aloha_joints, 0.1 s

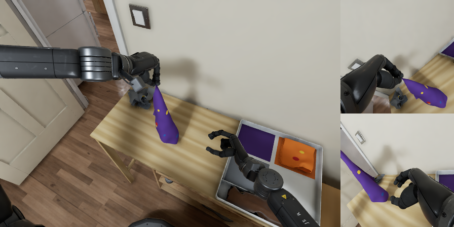R joints 72 53 -91 97 -13 12 154, 517 -80 981, -9 90 -42, 98 16 13, 33, tips 15 23 124, 24 71 125, 6 71 125, -10 40 66, -22 40 59. L joints -29 147 42 108 85 -39 66, 530 142 1192, 25 -5 -97, -95 18 -26, 0, tips 12 -40 125, 24 -47 125, 6 -48 125, -10 -43 56, -22 -42 51. Torso joints 312. Base. Camera 182 -123 1613, 50 31 -81, 47 -88 -5
[-0.508, 2.557, 0.737, 1.892, 1.485, -0.674, 1.155, 0.00, 0.012, -0.040, 0.125, 0.024, -0.047, 0.125, 0.006, -0.048, 0.125, -0.010, -0.043, 0.056, -0.022, -0.042, 0.051, 1.255, 0.927, -1.592, 1.692, -0.227, 0.202, 2.686, 0.35, 0.015, 0.023, 0.124, 0.024, 0.071, 0.125, 0.006, 0.071, 0.125, -0.010, 0.040, 0.066, -0.022, 0.040, 0.059, 0.312, 0.000, 0.000, 0.000]

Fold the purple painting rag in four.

[-0.508, 2.557, 0.737, 1.892, 1.485, -0.674, 1.155, 0.00, 0.016, -0.054, 0.120, 0.022, -0.042, 0.123, 0.006, -0.044, 0.123, -0.010, -0.043, 0.056, -0.021, -0.041, 0.052, 1.255, 0.927, -1.592, 1.692, -0.227, 0.202, 2.686, 0.35, 0.015, 0.023, 0.124, 0.024, 0.071, 0.125, 0.006, 0.071, 0.125, -0.010, 0.040, 0.066, -0.021, 0.040, 0.059, 0.312, 0.000, 0.000, 0.000]
